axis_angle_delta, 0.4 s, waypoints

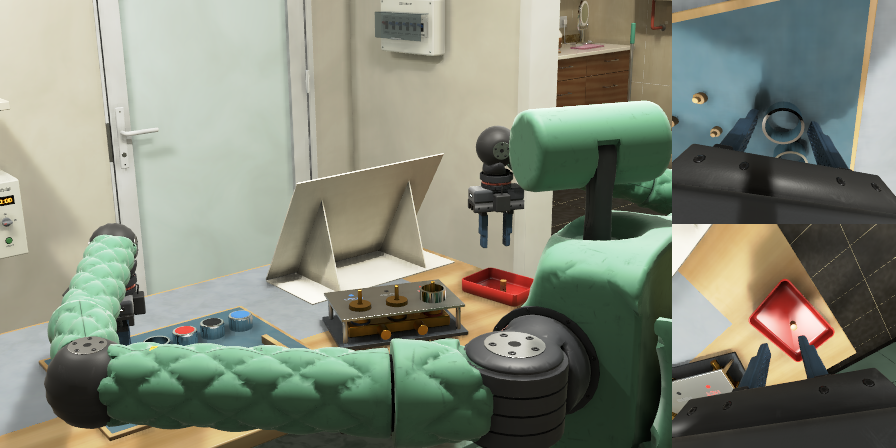R 449 -520 121, 0 0 -100, -71 -71 0, 40. L 890 156 25, -1 0 -100, 73 -68 0, 69. Camera -335 1214 737, 55 -79 -29, -83 -56 -3

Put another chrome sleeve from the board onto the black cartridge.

right position: 0.0 0.0 0.0
left position: 0.1 0.0 0.0; rotation: 0.74 0.67 -0.04 0.1; gripper: 2.2
